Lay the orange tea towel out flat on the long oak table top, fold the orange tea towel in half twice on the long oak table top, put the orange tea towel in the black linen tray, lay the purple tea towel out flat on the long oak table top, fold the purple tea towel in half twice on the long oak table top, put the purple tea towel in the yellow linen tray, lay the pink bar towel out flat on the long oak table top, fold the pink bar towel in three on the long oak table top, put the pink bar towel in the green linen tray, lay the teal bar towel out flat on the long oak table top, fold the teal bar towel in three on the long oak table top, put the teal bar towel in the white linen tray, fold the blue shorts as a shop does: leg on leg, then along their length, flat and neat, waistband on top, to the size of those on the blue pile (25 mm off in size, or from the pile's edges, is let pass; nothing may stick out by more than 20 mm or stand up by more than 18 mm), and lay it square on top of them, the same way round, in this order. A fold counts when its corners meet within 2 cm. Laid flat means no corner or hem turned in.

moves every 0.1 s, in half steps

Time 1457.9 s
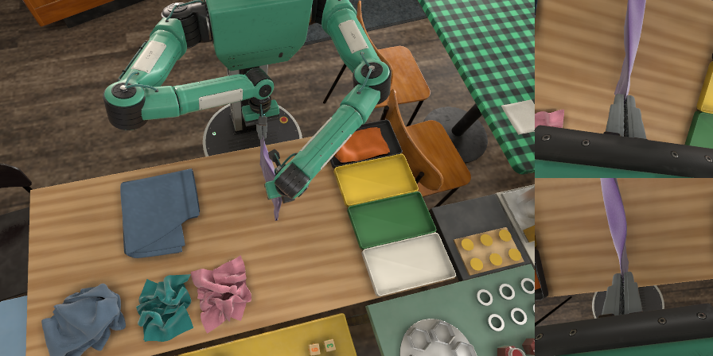C566 R507769403507597475403500474002e419697384 L520768353493597525597500525003e582705411

hold
hold
hold
hold
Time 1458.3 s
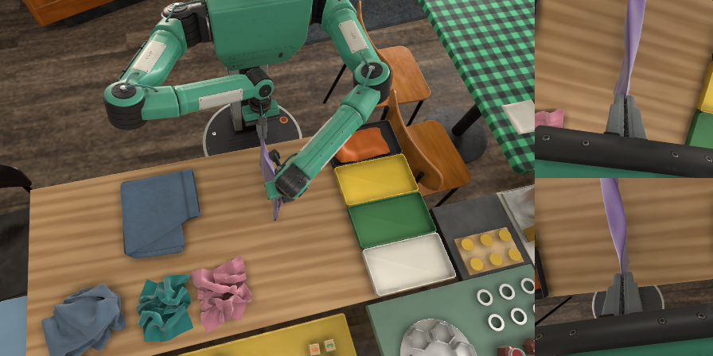C566 R507769403507597475403500474002e418697384 L520768353493597525597500526003e582705411

hold
hold
hold
hold
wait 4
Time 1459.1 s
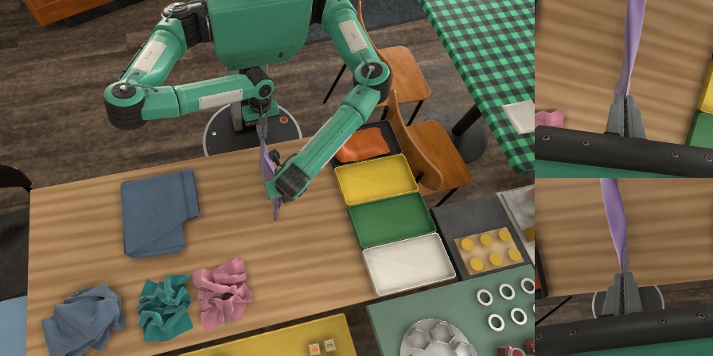C566 R507769403507597475403500474002e418697384 L520768353493597525597500526003e582705411

R493498505502490500500 L508496517500488500500
R485496511502478498500 L515496532500478498500
R481494512502474496500 L518494540502474498500
R479494512500474498500 L516494540502476498500
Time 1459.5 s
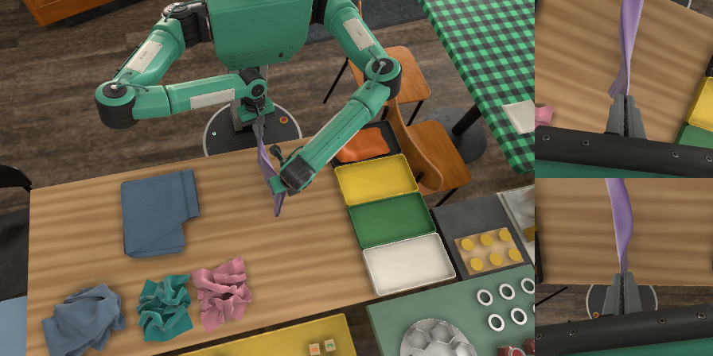C566 R503768404512597478408502460002e412698386 L523767359491596525592498540003e589703413

R479496512502476498500 L516494538502476498500
R481496512502476498500 L516496538502474498500
R481496512502474498500 L516496540502474498500
R479494512502474498500e456504516 L516494540502474498500
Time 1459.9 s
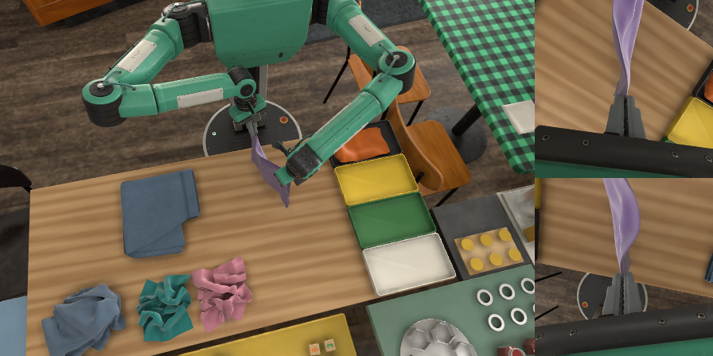C566 R499768406517597482418504443002e404700389 L526767366488596524583497556003e599701417

R481494510502476496500e456504518 L516494540502476498500
R481494510500476498500 L516494538502476498500
R481496512500474498500 L516496538502474498500
R481496510502474498500 L516494538502474498500
